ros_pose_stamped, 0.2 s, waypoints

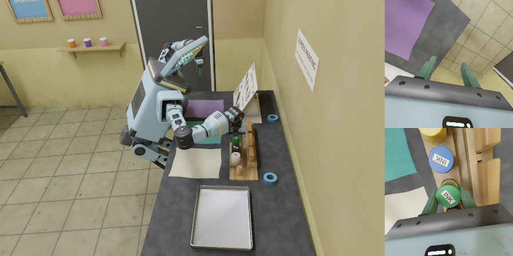R 387 -494 82, 7 16 -98, 93 -38 0, 47. L 402 301 183, 0 0 -100, 0 100 0, 60. Base. Camera -110 -1704 1112, 16 80 -58, 96 -26 -9
right_pose: {position: {x: 0.3873, y: -0.4941, z: 0.0817}, orientation: {x: -0.826, y: -0.557, z: -0.075, w: 0.048}}
right_gripper: {position: 0.0474}
left_pose: {position: {x: 0.4023, y: 0.3006, z: 0.1829}, orientation: {x: 0.000, y: 1.000, z: 0.001, w: 0.001}}
left_gripper: {position: 0.0598}
base: {forward: 0.0000, left: 0.0000, turn_left: 0.000}

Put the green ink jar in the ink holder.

right_pose: {position: {x: 0.3867, y: -0.4933, z: 0.0797}, orientation: {x: -0.826, y: -0.557, z: -0.075, w: 0.048}}
right_gripper: {position: 0.0375}
left_pose: {position: {x: 0.4022, y: 0.3007, z: 0.1829}, orientation: {x: 0.000, y: 1.000, z: 0.001, w: 0.001}}
base: {forward: -0.0001, left: 0.0001, turn_left: 0.000}
